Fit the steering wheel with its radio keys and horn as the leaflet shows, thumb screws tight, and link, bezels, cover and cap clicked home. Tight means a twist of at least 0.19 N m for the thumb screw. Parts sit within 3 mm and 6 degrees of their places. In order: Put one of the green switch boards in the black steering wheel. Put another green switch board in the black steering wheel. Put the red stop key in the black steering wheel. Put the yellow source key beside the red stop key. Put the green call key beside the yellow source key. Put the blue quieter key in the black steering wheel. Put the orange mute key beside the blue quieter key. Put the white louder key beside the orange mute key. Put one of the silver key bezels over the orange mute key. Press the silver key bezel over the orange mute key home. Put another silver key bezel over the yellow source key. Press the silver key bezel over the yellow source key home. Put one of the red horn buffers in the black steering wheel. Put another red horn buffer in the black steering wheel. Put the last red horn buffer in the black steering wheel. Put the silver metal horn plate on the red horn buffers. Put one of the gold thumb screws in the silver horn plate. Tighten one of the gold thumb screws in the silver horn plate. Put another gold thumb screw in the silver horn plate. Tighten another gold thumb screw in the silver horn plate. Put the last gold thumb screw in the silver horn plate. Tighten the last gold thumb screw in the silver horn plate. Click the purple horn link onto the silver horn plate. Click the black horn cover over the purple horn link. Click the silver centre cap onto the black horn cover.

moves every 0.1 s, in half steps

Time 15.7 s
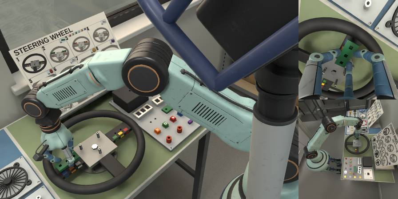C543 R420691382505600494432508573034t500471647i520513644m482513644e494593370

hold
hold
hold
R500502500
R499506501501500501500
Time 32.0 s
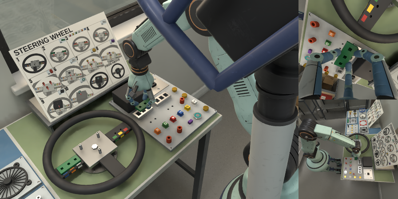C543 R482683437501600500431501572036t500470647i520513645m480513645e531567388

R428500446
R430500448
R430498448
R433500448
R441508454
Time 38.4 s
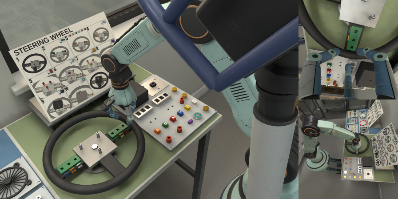C543 R469684422500600499459500591050t500467646i529517646m472516646e525568382

R539502516501532499500
R538500514501534499500t500502499i497498499m503498499
R538502514500534500500t500507498i493495498m508495498
R536502513500532500500t500503499i498498499m502499499
R538500514499532499500t500505499i495497499m505497499
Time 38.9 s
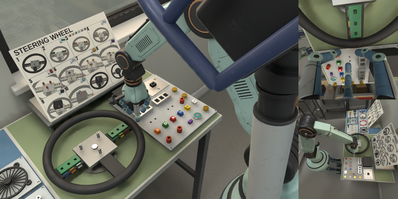C543 R479684426500600500489500599040t500471646i524514645m476514645e530566383

R538500514500534500500t500499501i500500501m500500501
R538500514500534500500t500503499i496498499m505497499
R538500514501534499500t500500501i500500501m500500501
R538500514501532499500t500499501i502501501m498502501
R538500514500532500500t500500501i500500501m500500501
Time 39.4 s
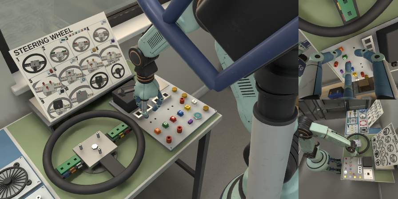C543 R490684430500600500521500598039t500472646i524514646m477513646e534564383

R536502513500532500500t500500501i501501501m498501501
R536500513500532500500t500502499i498499499m502498499
R538500511499534499500t500501500i499500500m499500500
R539500513500534497500t500503499i497498499m503499499
R538502514501532499500t500505499i494496498m507497498
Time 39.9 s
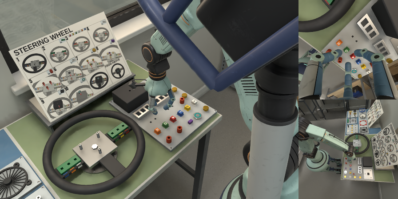C543 R500685433500600500550500587035t500474646i522513646m478513646e538562384

R538502514500532500500t500501500i499499500m501500500
R538500514500532500500t500503499i496498499m504497499
R536508513501530499500t500500501i501501501m499500501
R534524513501524499500t500503499i496498499m504498499
R529540514500516500500t500499501i500500501m500500501
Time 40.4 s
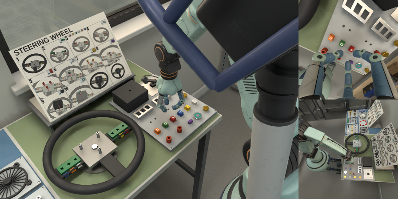C543 R509688437500600500571500570026t500478646i518510645m482510645e541562385

R525550512i502501501m498501501
R519552509
R514546506
R510532505
R508520503
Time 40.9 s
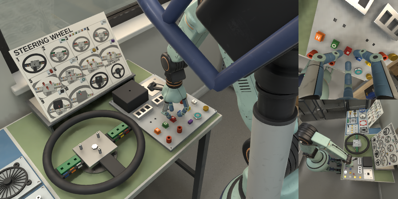C543 R514699439500600500572500570031t500476646i520512646m480511646e538567393

R504512502
hold
hold
R500500500
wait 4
R500504500
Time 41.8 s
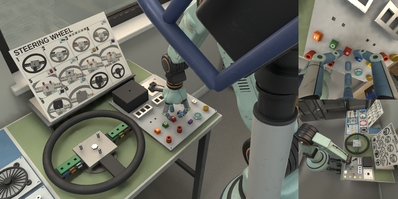C543 R514701439500600500572500570031t500476646i520512646m480511646e538568394

R499506501
R497510500
R499512499
R499512499
R500512500
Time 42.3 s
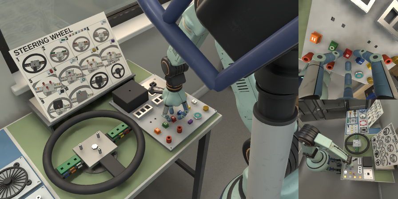C543 R514703439500600500572500570031t500476646i520512646m480511646e537569395

R500510500
R500508500
R500506500
R500506500
hold
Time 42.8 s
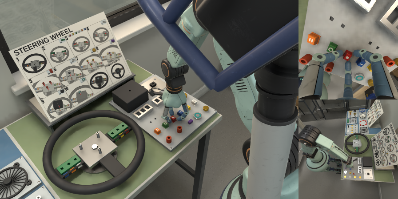C543 R514705439500600500572500570031t500476646i520512646m480511646e536570397

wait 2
Rt500505500i496498500m504498500
hold
Rt500505500
Rt500505500i496498500m504498500
Rt500505500i496498500m504498500
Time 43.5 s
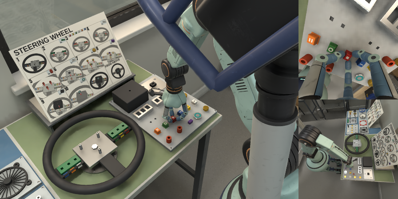C543 R514706439500600500572500570021t500482647i517510646m484509646e536570397

Rt500505500i496498500m504498500
Rt500502499i498498499m503498499
Rt500505497i493496496m507496496
Rt500506496i492495495m508495495
hold
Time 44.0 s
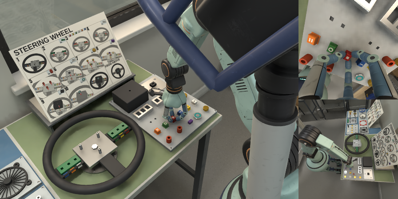C543 R514706439500600500572500570018t500484647i515509646m485509647e536570397

hold
R500496500
R500494500
R500488500
R500480500
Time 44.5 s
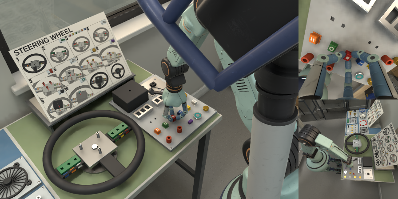C543 R514704439500600500572500570018t500484646i515509646m486509646e537569396

R497470500
R496464498
R493456498
R492450497
R489442494
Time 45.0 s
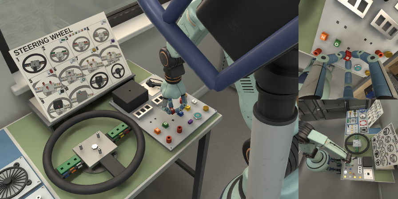C543 R512692438500600500572500569018t500484646i515509646m486509646e540564389

R483442491
R469450488
R451466483
R431480479
R420494473
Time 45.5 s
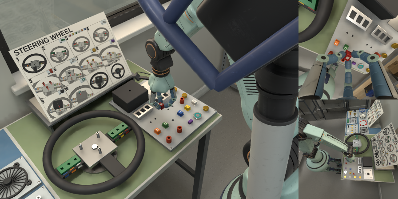C543 R500682434500600500572500570018t500484646i515509646m486509646e540561383

R418500470
R416502472
R419502472
R420500473
R427500475
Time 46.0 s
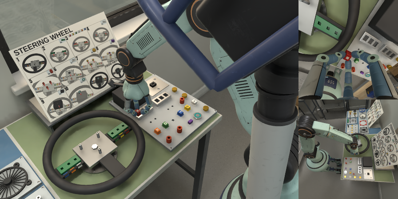C543 R478682426501600500572500570018t500484646i515509646m486509646e531565383

R434500476
R444504481
R455508484
R471518492
R483526497
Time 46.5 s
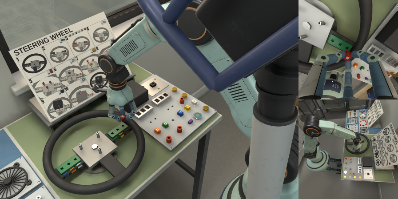C543 R465685422500600500572500570018t500484646i515509646m486509646e523570383

R493526498
R499522499
R499516499
R500510500
R500504500
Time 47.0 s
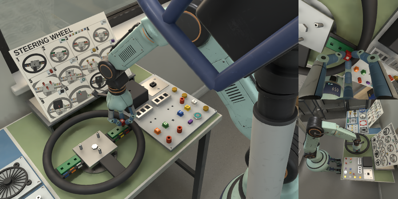C543 R465690422500600500572500570018t500484646i515509646m486509646e521572384

hold
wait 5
R500502500500504500500
R500502500500508500500
R501504501500508500500
R501506501
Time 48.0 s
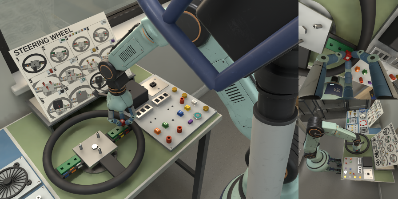C543 R465690422500600500575500566018t500484646i515509646m486509646e520572385

R500506500i493495497m506495497
R500506500
R500506500
R500506500
hold
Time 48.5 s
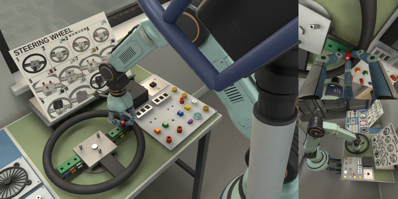C543 R465692422500600500575500566018t500484646i515509646m485508646e520573385

hold
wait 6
R500502500
R500504500
R500504500
R500504500
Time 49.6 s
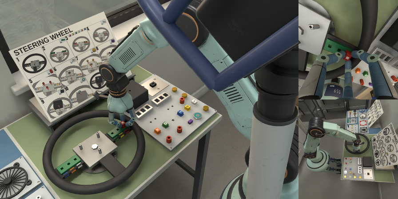C543 R465693422500600500575500566018t500484646i515509646m485508646e520573385

R500504500
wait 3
Rt500503499i497497498m503498498
Rt500501500i499500500m501500500
Rt500498500i502501500m498501500
Rt500497500i503502500m497501500
Ri502501500m498501500
hold
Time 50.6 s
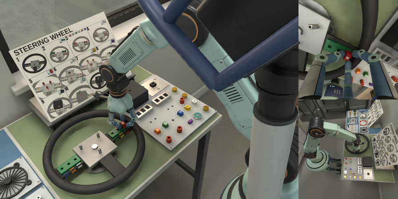C543 R465693422500600500575500566024t500480646i518510646m483509646e519573385

Rt500499500m499501500
Rt500499500
Rt500499500
Rt500499500i501500500
hold
R500498500
R500494500
R500484500t500499500m499501500
R501474501i500501500
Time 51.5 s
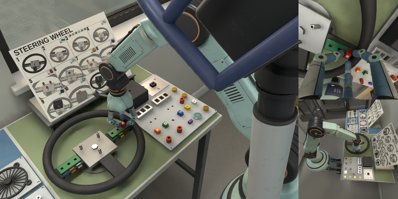C543 R465691422500600500575500566027t500478646i519510646m481510646e520573385

R506464503t500499500i501501500
R511460506
R529466514
R556482527500498500500
R574494538t500499500m499501500
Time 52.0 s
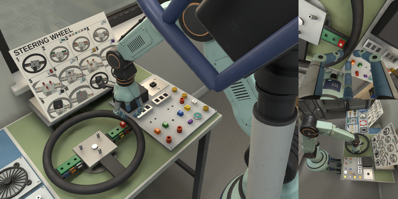C543 R474683426499600500574500567028t500478646i519511646m481511646e527568383

R582500541
R582502541500498497500
R581502540
R581504540i501500500
R583502543500498500500
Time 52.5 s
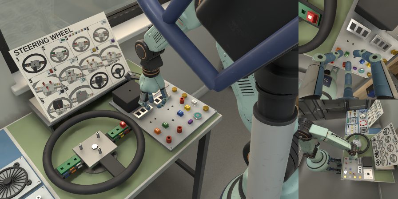C543 R493684436500600500574500568030t500477647i520511646m480512646e536564386

R582502541
R582504541
R583504540t500499500m499500500
R583504540501498499500
R576510538
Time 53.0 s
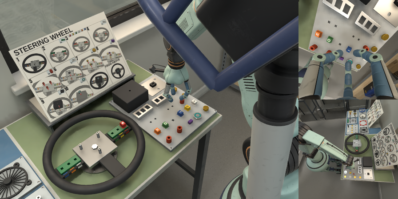C543 R518685448499600500573501569031t500476647i520511646m479512646e543563389

R570524534
R553538527
R536552518
R522554512
R515546508
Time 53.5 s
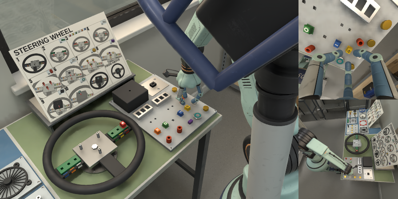C543 R529696454500600500573500569032t500476647i520511646m479512646e545568398

R510534505
R506522503
R503512503500498500500
hold
R500500500
hold
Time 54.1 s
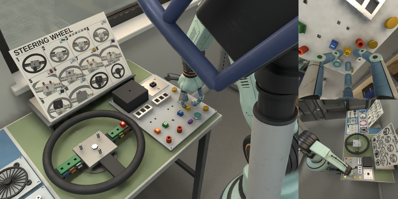C543 R530700455500600500572500569032t500476647i520511646m479512646e544570402

hold
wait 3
R499502499500510500500t500502499i498499499m502499499
R499504499500520500500t500505499i494497498m506497498
R500506500500522500500t500501500i499500500m501500500
R500506500500518500500t500503499i496498499m504498499
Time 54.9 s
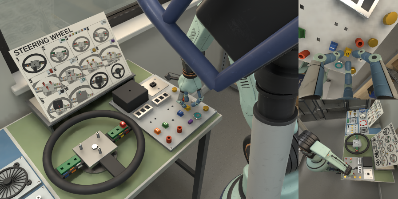C543 R530701455500600500579500561024t500479646i517510645m482510645e544571402

R500506500500510500500t500500501i500500501m499500500
R499508499t500503499i496498499m504498499
R499510499t500499500i500500501m499500500
R500510500t500503499i496497498m504498499
R500508500t500500501i500500501m499501501
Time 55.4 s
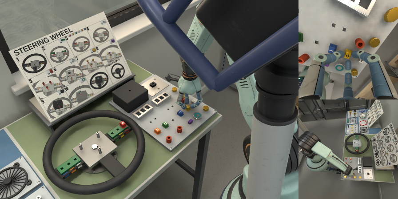C543 R530703454500600500582500557021t500480645i515509646m484509645e544572403

R500506500t500504499i496498498m503498499
R500506500t500498501i504502502m497501502
R500506500
R500506500i505503502m497502502
hold
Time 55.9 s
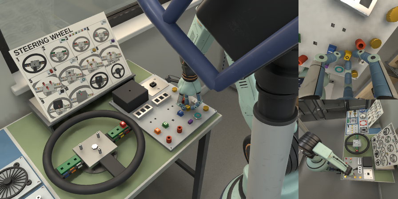C543 R530705454500600500582500557023t500480646i517509647m483510646e543573404

R500502500i501501500
hold
hold
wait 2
R500500500500496500500t500502500i497498499m503498499
R500500500500488500500t500505498i492496497m508496497
